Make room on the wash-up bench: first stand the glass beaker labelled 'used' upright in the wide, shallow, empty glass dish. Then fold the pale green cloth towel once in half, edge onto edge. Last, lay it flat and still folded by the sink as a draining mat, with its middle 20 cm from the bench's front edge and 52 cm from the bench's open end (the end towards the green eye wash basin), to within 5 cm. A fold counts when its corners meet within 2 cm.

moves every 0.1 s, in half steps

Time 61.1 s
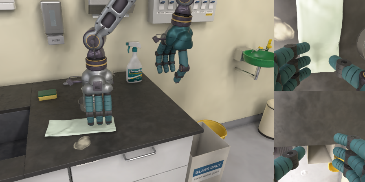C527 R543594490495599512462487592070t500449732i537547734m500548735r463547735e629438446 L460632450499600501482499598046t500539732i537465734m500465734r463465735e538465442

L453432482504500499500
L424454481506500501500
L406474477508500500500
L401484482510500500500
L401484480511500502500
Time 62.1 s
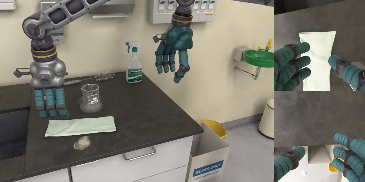C527 R543594489495599512462487592070t500449732i537547734m500548735r463547735e630438446 L416621443500599512482488598045t500538732i537465734m500465734r463465735e521489421

L483494496
hold
hold
hold
hold
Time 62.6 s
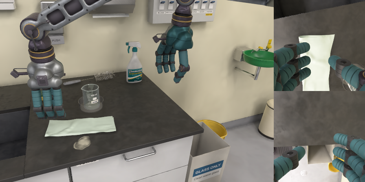C527 R543594489495599512462487592070t500449732i537547734m500548735r463547735e630438446 L414621442498599514482486597045t500538732i537465734m500465734r463465735e520490419

L504496499
L503502493502500500500t500494500i500505500m500505500r500506500
L498516482506500501500t500488500i500511500m500511500r500511500
L494532466511500502500t500488500i500512500m500511500r500512500
L492548457513500503500t500489500i500511500m500511500r500511500
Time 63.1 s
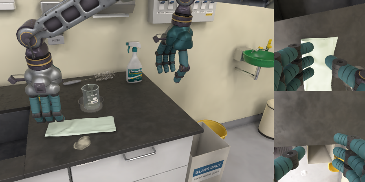C527 R543594490495599512462487592070t500449732i537547734m500548735r463547735e630438446 L413626438497598518482481597024t500527732i537475734m500475734r463475735e519493415

L493550461514500505500t500497499i500501500m500501500r500502500
L498542476t500498500i500501500m500501500r500502500
L502528489505500503500t500498500i500501500m500501500r500501500
L503522497t500494498i500504499m500504499r500504499
R504496499 L504518501t500499500i500501500m500499500r500501500
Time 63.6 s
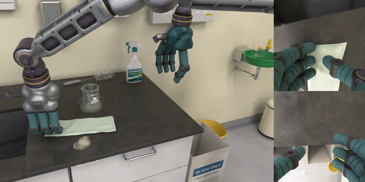C527 R543594490495599512462487592070t500449732i537547734m500548735r463547735e630438446 L412637435496597524483476596014t500522731i537479734m500479734r463480734e516501408

L503510503t500497499i500502500m500501500r500502500
L503504503t500501501r500501500
L503504505t500499500i500501500m500501500
Lt500496499i500502499m500503499r500503499
L504498501t500501500i500500501m500501500r500499500
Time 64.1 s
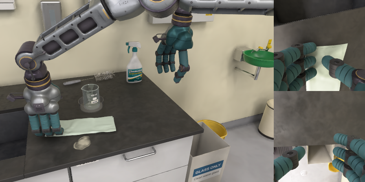C527 R543594490495599512462487592070t500449732i537547734m500548735r463547735e630438446 L411639436496597524483476596012t500520731i537481734m500480734r463482734e516504409

Lr500499500
Li500500501
hold
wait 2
L506494499
hold
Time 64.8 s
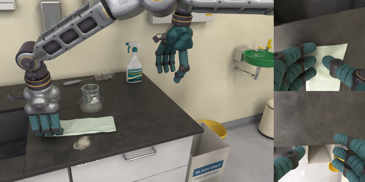C527 R543594490495599512462487592070t500449732i537547734m500548735r463547735e630438446 L412639436496597524483476596014t500522731i537480735m500480734r463480734e516504409

hold
hold
L504496499
L504498501
L504500501
L505500503
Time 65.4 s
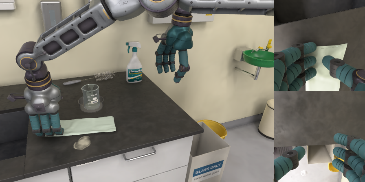C527 R543594490495599512462487592070t500449732i537547734m500548735r463547735e630438446 L412640436496597524483476596014t500522731i537480735m500480734r463480734e516505409

L504502501
L503502503
L504502501
L504502501m500500501
Li500499500r500499501
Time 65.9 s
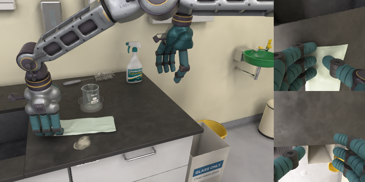C527 R543594490495599512462487592070t500449732i537547734m500548735r463547735e630438446 L411641437496597524483476596013t500522731i537481735m500481734r463481734e516507409

L506502499
hold
Li500498500
Lm500498501
Lr500498502
Li500499500m500497501
Lr500497502
L506504499
Li500501500
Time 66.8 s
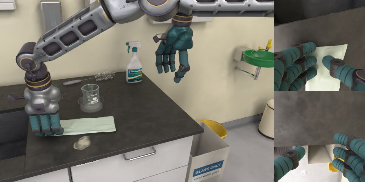C527 R543594490495599512462487592070t500449732i537547734m500548735r463547735e630438446 L411640437496597524483476596013t500522731i537480734m500481734r463482734e516507409

Lm500497501r500496501
hold
L504494501r500495501
L505490503
L507484503m500497501
L506474501m500501500r500498501
